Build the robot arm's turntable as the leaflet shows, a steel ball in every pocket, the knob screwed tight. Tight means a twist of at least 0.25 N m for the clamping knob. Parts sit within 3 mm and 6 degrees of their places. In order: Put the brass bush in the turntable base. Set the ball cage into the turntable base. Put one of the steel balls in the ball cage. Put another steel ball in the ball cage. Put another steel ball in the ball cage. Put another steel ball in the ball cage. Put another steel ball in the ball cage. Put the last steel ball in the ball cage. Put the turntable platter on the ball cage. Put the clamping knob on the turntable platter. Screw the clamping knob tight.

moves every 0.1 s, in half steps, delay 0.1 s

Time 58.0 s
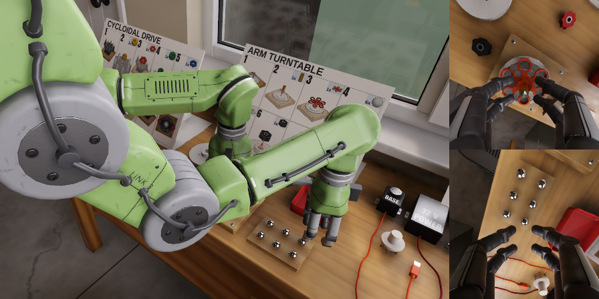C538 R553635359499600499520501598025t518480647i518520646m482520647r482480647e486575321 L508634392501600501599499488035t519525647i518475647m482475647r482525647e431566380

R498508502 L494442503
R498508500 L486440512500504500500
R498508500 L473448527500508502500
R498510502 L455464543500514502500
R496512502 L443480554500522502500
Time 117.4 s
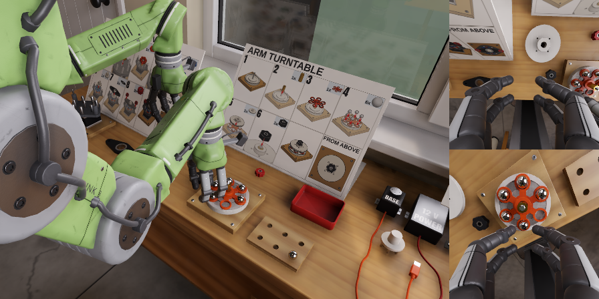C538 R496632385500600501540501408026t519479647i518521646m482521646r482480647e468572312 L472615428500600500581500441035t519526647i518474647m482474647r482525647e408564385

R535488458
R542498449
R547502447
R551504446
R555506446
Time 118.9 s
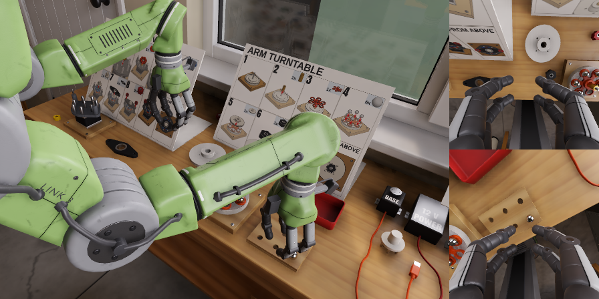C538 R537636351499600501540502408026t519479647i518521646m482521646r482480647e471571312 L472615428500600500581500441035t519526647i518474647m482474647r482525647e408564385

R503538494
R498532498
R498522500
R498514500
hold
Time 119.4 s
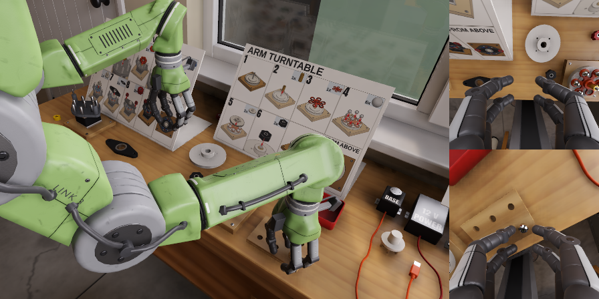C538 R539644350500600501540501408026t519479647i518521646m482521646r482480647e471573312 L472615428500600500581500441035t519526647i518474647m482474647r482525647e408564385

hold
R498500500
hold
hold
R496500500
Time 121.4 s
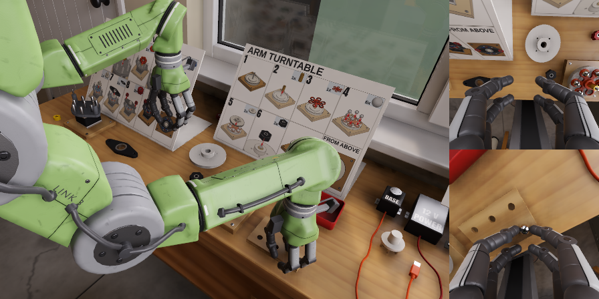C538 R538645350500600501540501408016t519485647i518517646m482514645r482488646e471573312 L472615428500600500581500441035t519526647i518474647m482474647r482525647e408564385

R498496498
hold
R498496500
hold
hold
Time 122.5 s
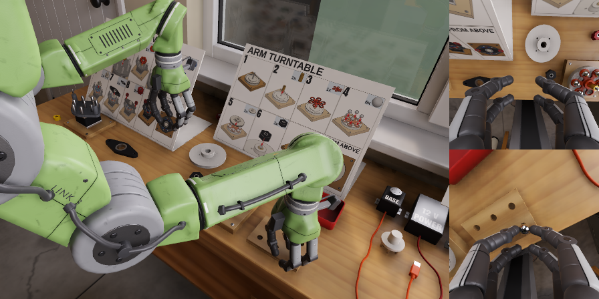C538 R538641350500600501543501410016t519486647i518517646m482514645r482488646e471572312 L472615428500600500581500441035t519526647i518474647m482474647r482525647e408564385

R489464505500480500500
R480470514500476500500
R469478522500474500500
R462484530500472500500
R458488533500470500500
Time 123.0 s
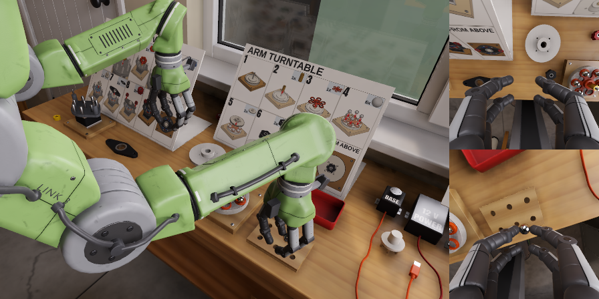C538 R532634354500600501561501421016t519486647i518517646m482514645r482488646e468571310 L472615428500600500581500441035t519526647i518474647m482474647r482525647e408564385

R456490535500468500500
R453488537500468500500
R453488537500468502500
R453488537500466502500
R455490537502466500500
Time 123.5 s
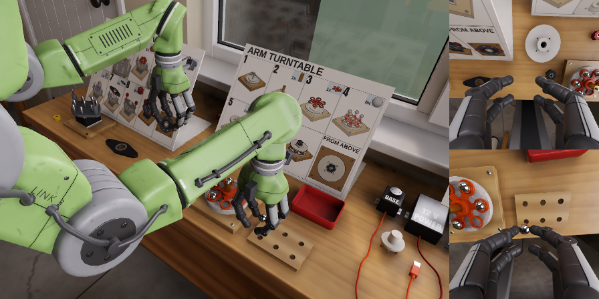C538 R521632364500600500582500442016t519486647i518517646m482514645r482488646e466570309 L472615428500600500581500441035t519526647i518474647m482474647r482525647e408564385

R455492537502468500500
R455496537502468502500
R457496537500470502500
R461498536500470500500
R466504532502472500500
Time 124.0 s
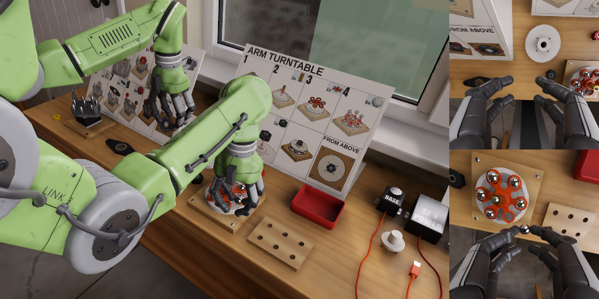C538 R509631374500600500595500468016t519486647i518517646m482514645r482488646e467569310 L472615428500600500581500441035t519526647i518474647m482474647r482525647e408564385

R475516521502478500500
R484528512502484500500
R491530505500490500500
R498526502
R500518500
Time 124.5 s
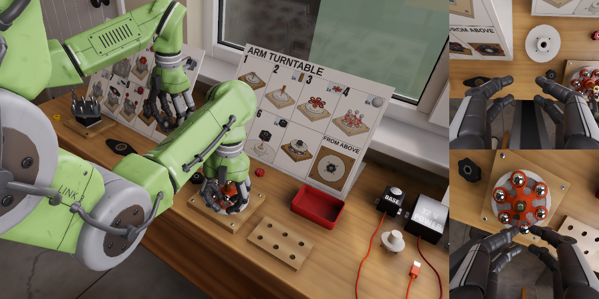C538 R506637377500600500598500480016t519486647i518517646m482514645r482488646e467571311 L472615428500600500581500441035t519526647i518474647m482474647r482525647e408564385

R500510498
R498504498
hold
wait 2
R496500500
Rt500501499i500497499
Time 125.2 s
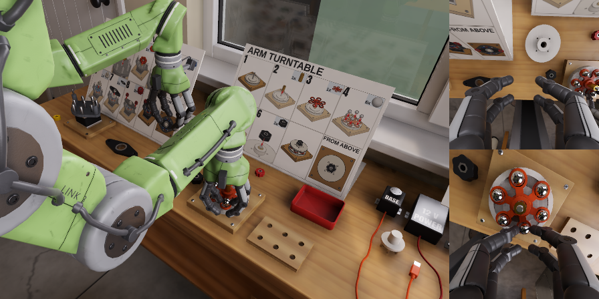C538 R506639377500600500598500480016t519486647i518517646m482514645r482488646e467571311 L472615428500600500581500441035t519526647i518474647m482474647r482525647e408564385

R496498498t500501500i500499500
Rt500499500i500501500m500501500r500499500
Rt500499500i500502500m500502500r500498500
Rt500498500i500502500m500503500r500497500
Rt500494500i500505500m500506500r500494500
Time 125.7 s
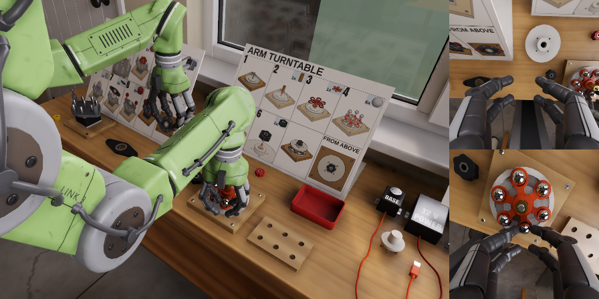C538 R505639377500600500598500480018t519484647i518518647m482515645r482487646e467571310 L472615428500600500581500441035t519526647i518474647m482474647r482525647e408564385

Rt500495500i500503500m500504501r500494501
Ri500501500m500503501r500495501
Rm500502501r500497501
hold
Rr500499500
Rr500499500
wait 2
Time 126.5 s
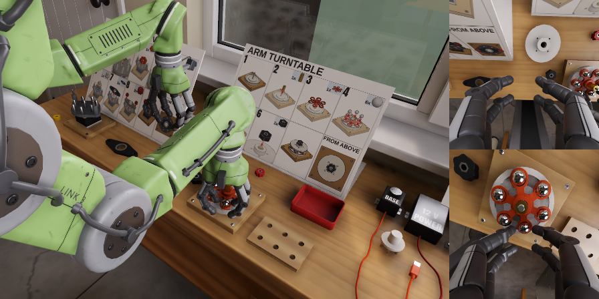C538 R505639377500600500598500480026t519479647i518521647m482521646r482479647e467571310 L472615428500600500581500441035t519526647i518474647m482474647r482525647e408564385

R498494500
R498488500
R498476500
R500468498500502500500
R511462491500510500500
R522464483500518502500
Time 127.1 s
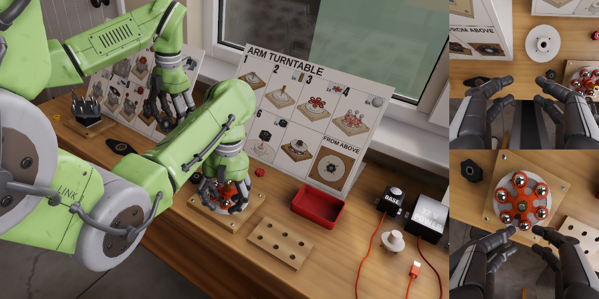C538 R506633377500600500598500479026t519479647i518521647m482521646r482479647e467570310 L472615428500600500581500441035t519526647i518474647m482474647r482525647e408564385

R538476472500526500500
R546488465500532500500
R551496460500536500500
R553496458500536500500
R556498456498536500500
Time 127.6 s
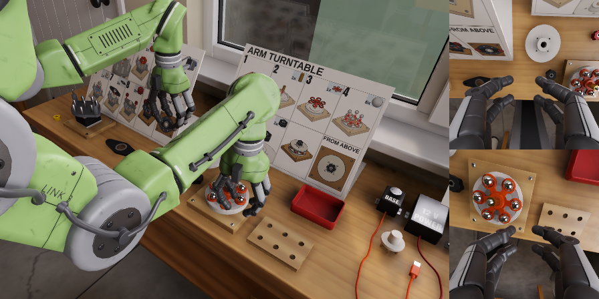C538 R517629369499600501589501454026t519479647i518521647m482521646r482479647e467569310 L472615428500600500581500441035t519526647i518474647m482474647r482525647e408564385

R555496458498536498500
R553496460498534498500
R551496462498532498500
R547496463500530500500
R542496467500528500500
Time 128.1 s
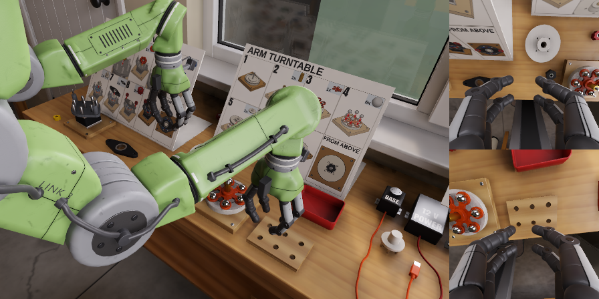C538 R532628359500600501570501429026t519479647i518521647m482521646r482479647e470569312 L472615428500600500581500441035t519526647i518474647m482474647r482525647e408564385

R536496472498524498500
R529496477498520498500
R520498482500514500500
R513498490500508500500
hold
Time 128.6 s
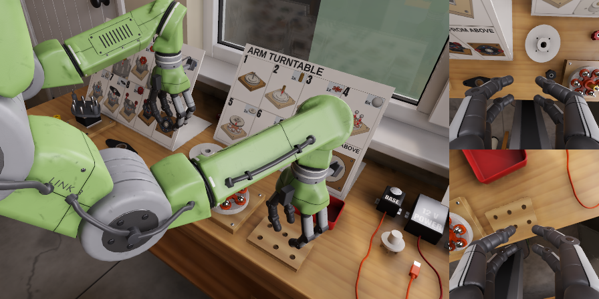C538 R540628353499600501556502417026t519479647i518521647m482521646r482479647e474569314 L472615428500600500581500441035t519526647i518474647m482474647r482525647e408564385

R500500498500502498500
hold
hold
L500500500500492500500
L502502500500482500500
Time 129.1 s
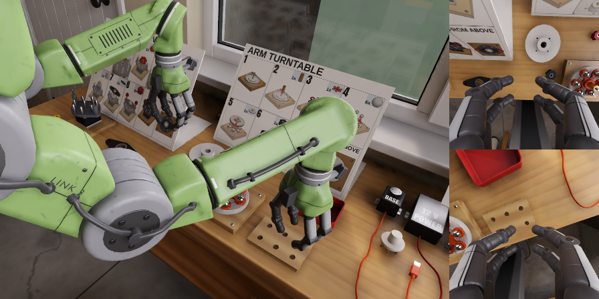C538 R540628353500600501555501417026t519479647i518521647m482521646r482479647e473569313 L472615428500600500581500441035t519526647i518474647m482474647r482525647e408564385

R498498500 L506506503500472500500
L510508503500466500500
L514510504500462500500
L516512504500462500500
L517514506502460498500
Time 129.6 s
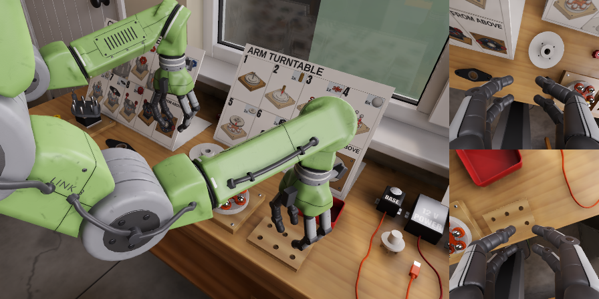C538 R540628353500600501555501417026t519479647i518521647m482521646r482479647e473569313 L474617429500600500594500466035t519526647i518474647m482474647r482525647e411565387

L519516506502460498500
L521518509500462498500
L525520509500462500500
L527522509500462500500
L529522508500462498500
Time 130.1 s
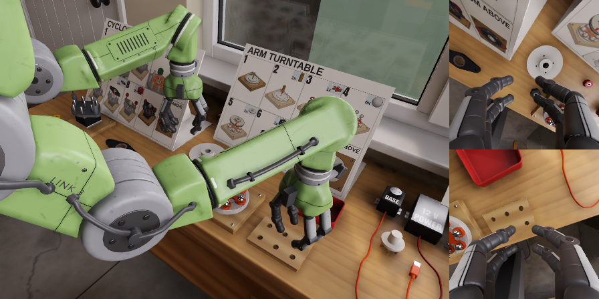C538 R540628353500600501555501417026t519479647i518521647m482521646r482479647e473569313 L481623432499600501600501501035t519526647i518474647m482474647r482525647e417567390

L527522509500460498500
L527522509502460498500
L529524512502462500500
L529526510500462498500
L527524509500460498500
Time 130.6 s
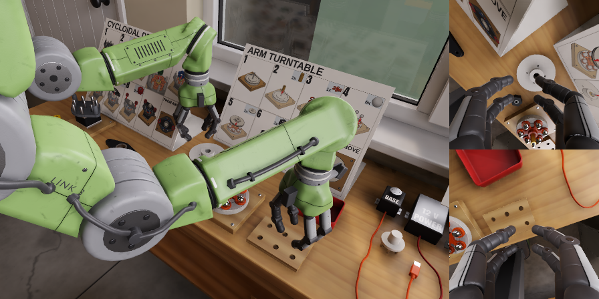C538 R540628353500600501555501417026t519479647i518521647m482521646r482479647e473569313 L488629434499600501593501536035t519526647i518474647m482474647r482525647e424567394

L523526509500460498500
L519528508502460498500
L514530504502462498500
L508530501500462498500
L502528500500462500500
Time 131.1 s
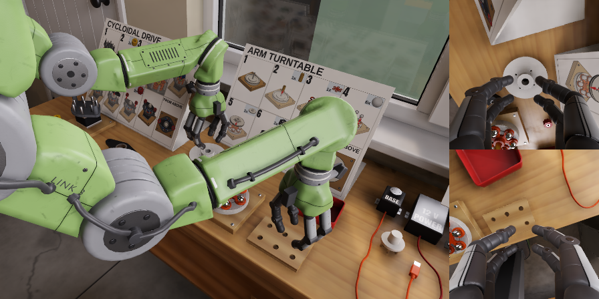C538 R541628353500600501555501417026t519479647i518521647m482521646r482479647e473569313 L494637436499600501575500566035t519526647i518474647m482474647r482525647e429566396

L500526500500468500500
L498524500500478498500
L498518500500488498500
L496514500
L496510500
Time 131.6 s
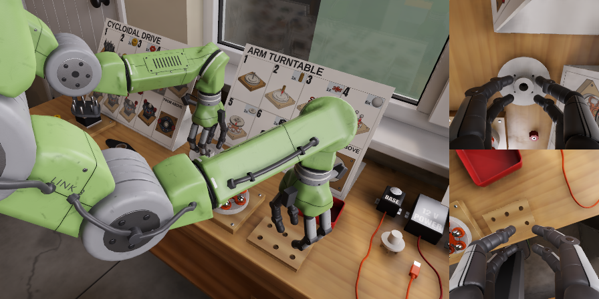C538 R540628353500600501555501417026t519479647i518521647m482521646r482479647e473569313 L494643436499600500559500581035t519526647i518474647m482474647r482525647e430567397

L496506500
hold
hold
L498504498
L498506498t500497500i500503500m500503500r500497500
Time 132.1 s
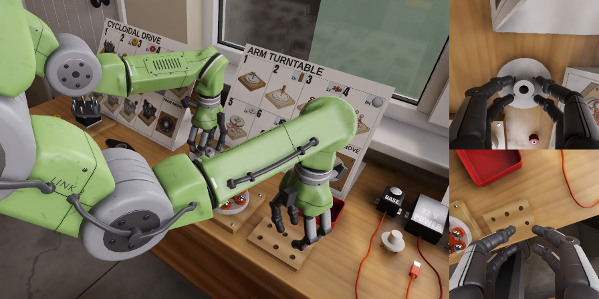C538 R540628353500600501555501417026t519479647i518521647m482521646r482479647e473569313 L494645436499600501559500581035t519526647i518474647m482474647r482525647e429567397

Lt500491500i500509500m500509500r500491500
L498500500t500498499i500502499m500503499r500497499
Lt500495499i500508498m500508498r500492498
Lt500496500i500503500m500503500r500496500
Lt500496501m500503501
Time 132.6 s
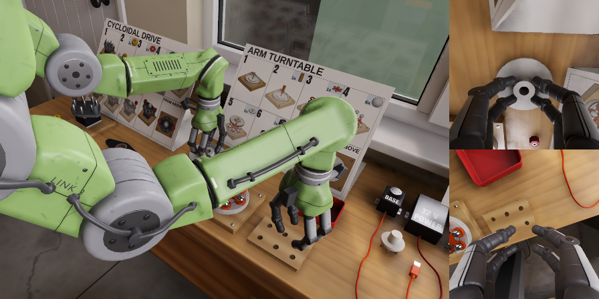C538 R540628353500600501555501417026t519479647i518521647m482521646r482479647e473569313 L494646436499600501559500581021t519519646i518482646m482482646r482518646e430567397

Lt500499501i500498501m500498501r500502501
Lt500498498i500504498m500504498r500496498
Lt500497498i500506498m500507497r500494497
Lt500495498i500508497m500509497r500492497
Li500507498m500507498r500493498
hold
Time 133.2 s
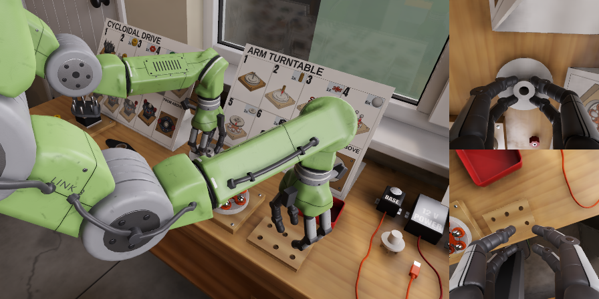C538 R541628353500600501555501417026t519479647i518521647m482521646r482479647e473569313 L494646436499600500559500581018t519517646i518483646m482483646r482517646e429567397

hold
hold
L498496500
hold
L498494500
L498494498
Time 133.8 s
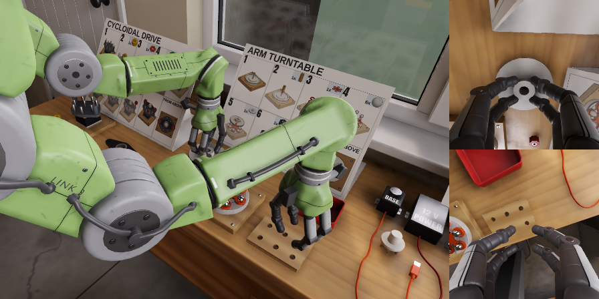C538 R540628353500600501555501417026t519479647i518521647m482521646r482479647e473569313 L494645436499600501559500581018t519517646i518483646m482483646r482517646e429567397

L498492498
L498492500
L498490500
L498492500
hold
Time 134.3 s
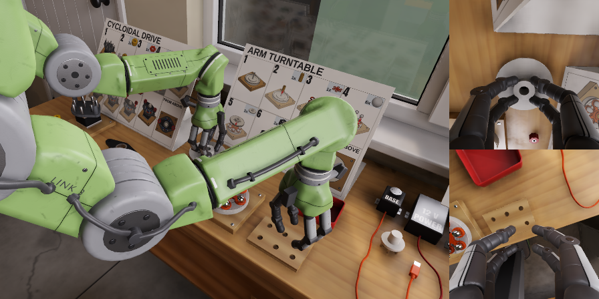C538 R540628353500600501555501417026t519479647i518521647m482521646r482479647e473569313 L494644436500600501559500581018t519517646i518483646m482483646r482517646e429567397

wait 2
L498496500
L498492500
L498486500
L498480498
L498472498
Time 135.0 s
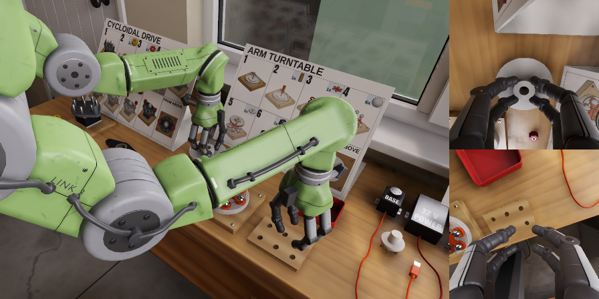C538 R541628353500600501555501417026t519479647i518521647m482521646r482479647e473569313 L494642436499600501559500581018t519517646i518483646m482483646r482517646e429567397

L498468500
L498464498
L501460492
L504460480
L508464469
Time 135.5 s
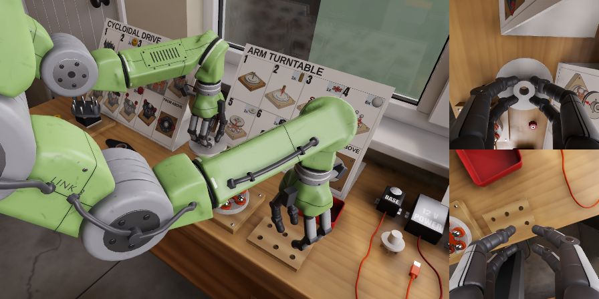C538 R540628353500600501555501417026t519479647i518521647m482521646r482479647e473569313 L494633435500600501559499581018t519517646i518483646m482483646r482517646e428566395

L509470461
L512476453
L512480451
L514478449
L512480449
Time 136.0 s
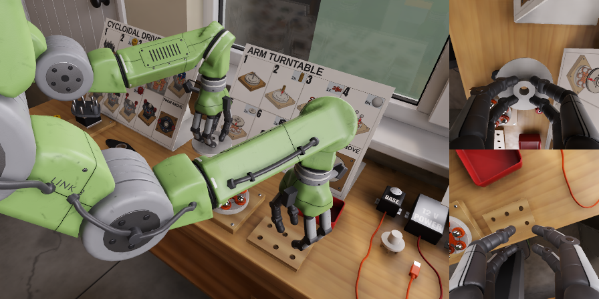C538 R540628353500600501555501417026t519479647i518521647m482521646r482479647e473569313 L498626424500600501559499581018t519517646i518483646m482483646r482517646e428566391

L514482447
L515486445
L513492445
L512494447
L512496447
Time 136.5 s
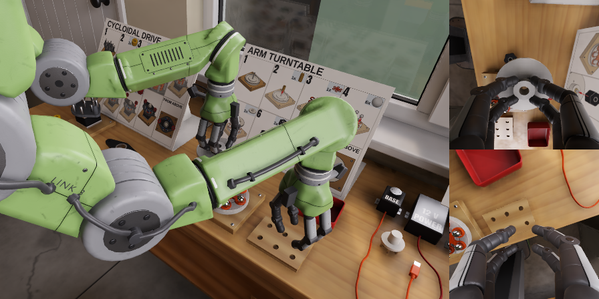C538 R541628353500600501555501417026t519479647i518521647m482521646r482479647e473569313 L502623410499600501559500581018t519517646i518483646m482483646r482517646e429566386

L512498451
L512500453
L511500457
L511500459
L510500465
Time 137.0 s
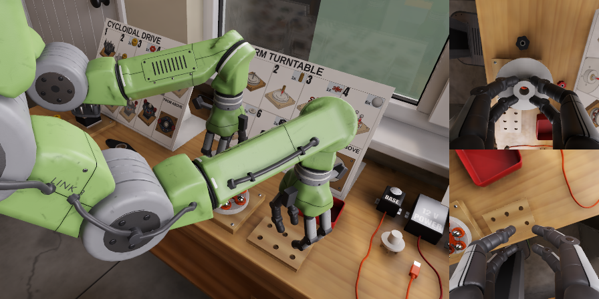C538 R541628353500600501555501417026t519479647i518521647m482521646r482479647e473569313 L506623398499600501559500581018t519517646i518483646m482483646r482517646e431566382

L508500469
L503504476
L500508482
L499508492
L498504498
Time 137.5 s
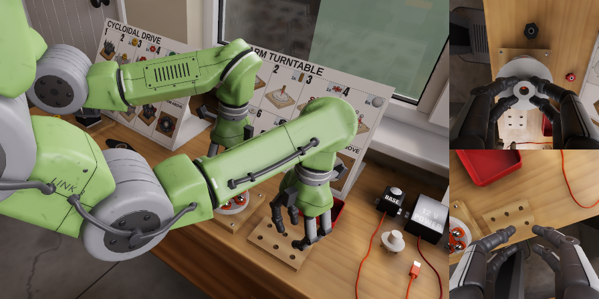C538 R541628353500600501555501417026t519479647i518521647m482521646r482479647e473569313 L508625391499600501559500581018t519517646i518483646m482483646r482517646e432566380

L498502500
hold
L498498500
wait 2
L496500500
L496502502
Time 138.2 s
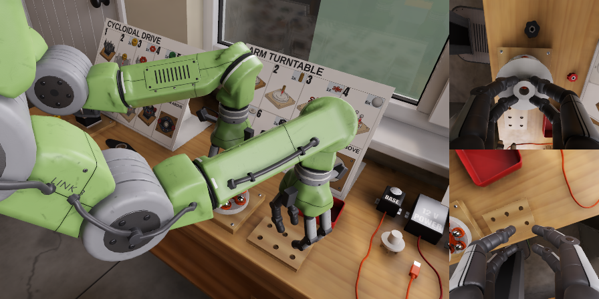C538 R541628353500600501555501417026t519479647i518521647m482521646r482479647e473569313 L508625391499600501559500581018t519517646i518483646m482483646r482517646e432566380

L496506502
L498508500
L498508500
L498508500
L498506500
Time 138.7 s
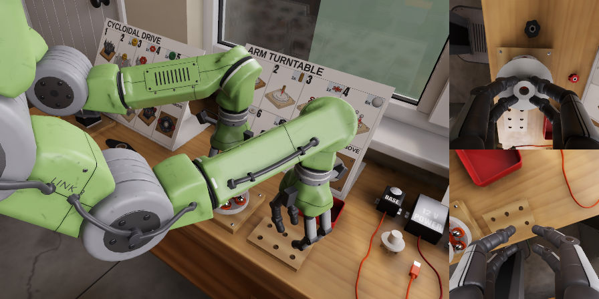C538 R541628353500600501555501417026t519479647i518521647m482521646r482479647e473569313 L508628392499600501559500581018t519517646i518483646m482483646r482517646e432567380

L498504500
L498504500
L496504500
L496504500
L496504500
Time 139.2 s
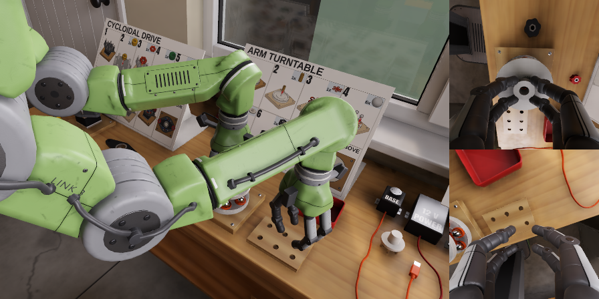C538 R541628353500600501555501417026t519479647i518521647m482521646r482479647e473569313 L508629392499600501559500581018t519517646i518483646m482483646r482517646e432567380

hold
L498500500
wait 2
L498500502
L496504502
L496508500
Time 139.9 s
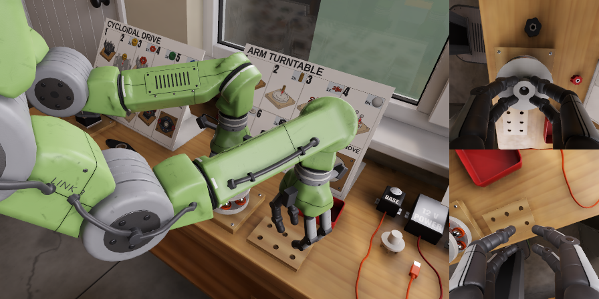C538 R541628353500600501555501417026t519479647i518521647m482521646r482479647e473569313 L508630392499600501559500581018t519517646i518483646m482483646r482517646e432567380

L496508500
L498508500
L498508500
L498506500
L496504500
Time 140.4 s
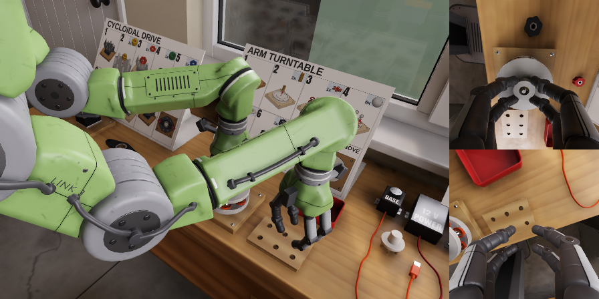C538 R541628353500600501555501417026t519479647i518521647m482521646r482479647e473569313 L508633392499600501559500581018t519517646i518483646m482483646r482517646e432567380

L496504500
hold
L498500500
L498500500
hold
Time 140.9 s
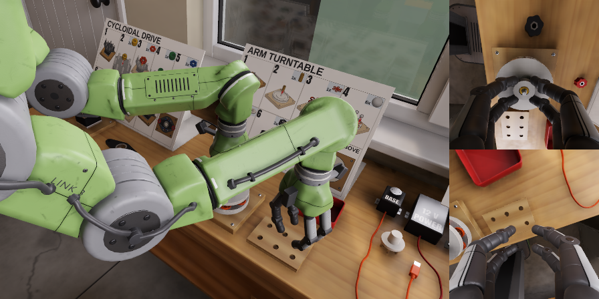C538 R541628353500600501555501417026t519479647i518521647m482521646r482479647e473569313 L507634392499600501559500581018t519517646i518483646m482483646r482517646e431568380

hold
hold
L498500500
hold
hold
hold
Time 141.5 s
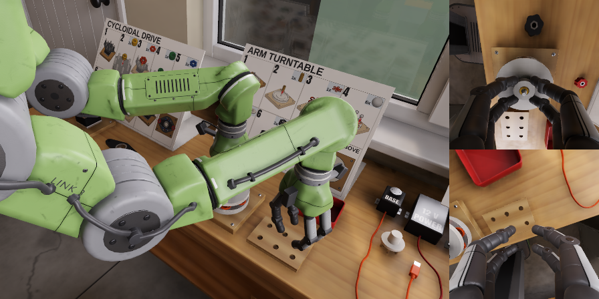C538 R541628353500600501555501417026t519479647i518521647m482521646r482479647e473569313 L508634392499600501559500581018t519517646i518483646m482483646r482517646e432568380

L498500500t500498499i500503499m500503499r500497499
Lt500501500i500501500m500501500r500499500
Li500499500m500499500r500501500
Lt500502500i500498500m500498500r500502500
Lt500502500i500497500m500497500r500502500
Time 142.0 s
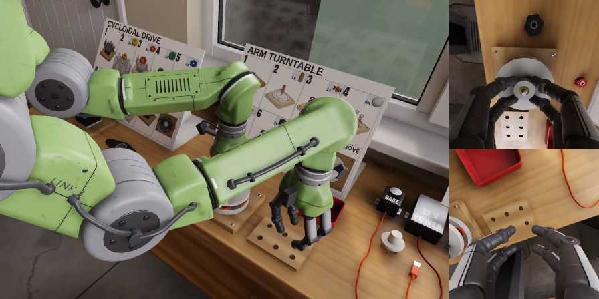C538 R541628353500600501555501417026t519479647i518521647m482521646r482479647e473569313 L508634391499600501559500581021t519518646i518482646m482482646r482518646e432568380

Lt500503500i500497500m500497500r500503500
Lt500507500i500494500m500494500r500507500
Lt499507500i500496500r500508500
Lt499507501i500497501r500508501
Lm500498501
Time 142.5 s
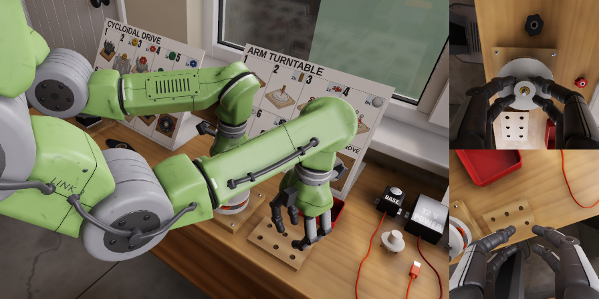C538 R541628353500600501555501417026t519479647i518521647m482521646r482479647e473569313 L508634391499600501559500581034t518526646i518476646m482476646r482525646e432568380

Lt500501500m500500501r500502500
Lt500495499i500505499m500506499r500494499
Li500506498r500492498
Lt500495499m500506498r500493499
Lt500502501i500496501m500496501r500502501
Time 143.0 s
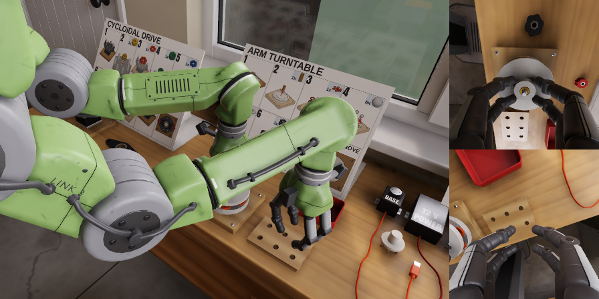C538 R541628353500600501555501417026t519479647i518521647m482521646r482479647e473569313 L508635392499600501559500581026t518522646i518481645m482481645r482520645e432568380

hold
Lt500504501
Lr500503501
Lm500498500
hold
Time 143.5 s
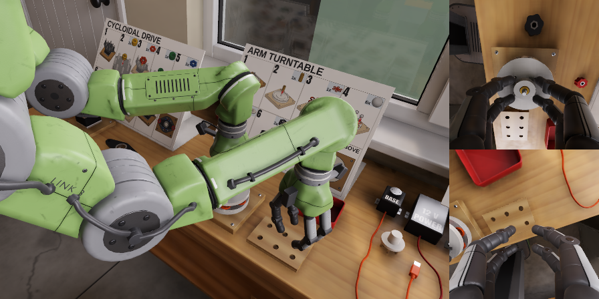C538 R541628353500600501555501417026t519479647i518521647m482521646r482479647e473569313 L508634391499600501559500581034t518526647i518476647m482476646r482524646e432568380

Lt500499500i500499500
Lr500503500
L498498500r500503501
L498494500i500499500
L498490500
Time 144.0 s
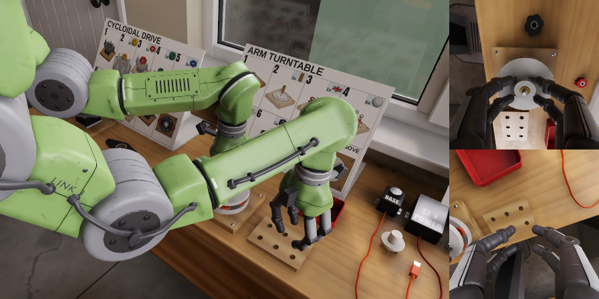C538 R541628353500600501555501417026t519479647i518521647m482521646r482479647e473569313 L508634391499600501559500581034t518525647i518475646m482475646r482526647e432568380

L498484502r500499500
L498480502
L496476500
L491476505
L487476510t500498500i500502500m500502500r500497499
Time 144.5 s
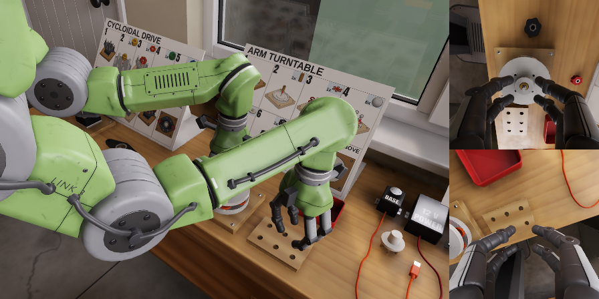C538 R541628353500600501555501417026t519479647i518521647m482521646r482479647e473569313 L507629392500600501559500581034t518525647i518475646m482475646r482525647e431567380

L480482518t500497499i500504499m500504499r500495498
L473488523500498500500t500499500i500501500m500501500r500498500
L471494527500494500500t500498500i500503500m500503500r500497500
L468498528500492500500t500496499i500506499m500505499r500494499
L466500530502492500500t500500501i500500501m500500501r500501500
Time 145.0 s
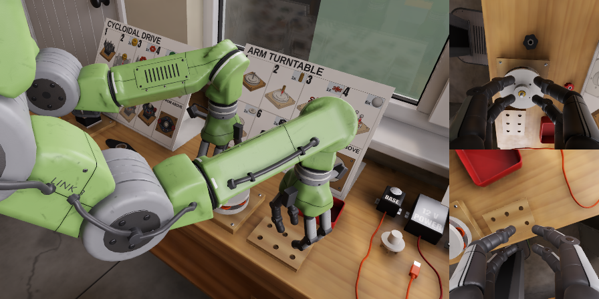C538 R541628353500600501555501417026t519479647i518521647m482521646r482479647e473569313 L501626398500600500556500583027t518522646i518479646m482478646r482521646e426569382

L466500530502490500500t500501500
L464498532500490502500i500497501m500497501r500504501
L464498532500490502500t500501500
L466500532500492500500
L466504532500490500500
